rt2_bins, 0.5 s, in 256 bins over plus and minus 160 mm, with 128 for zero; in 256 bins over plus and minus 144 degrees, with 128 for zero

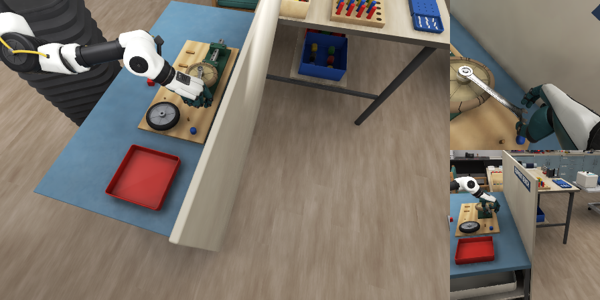R 497 -582 107, 5 -2 -100, 94 -33 5, 38, tips 15 24 124, 23 77 125, 6 78 125, -10 41 66, -22 39 60. Base. Camera 465 -1047 647, 12 44 -89, 96 -29 -2

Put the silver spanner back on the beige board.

0 124 130 129 128 128 126 132 128 123 129 128 128 128 128 128 128 128 128 128 128 128 128 128 128 128
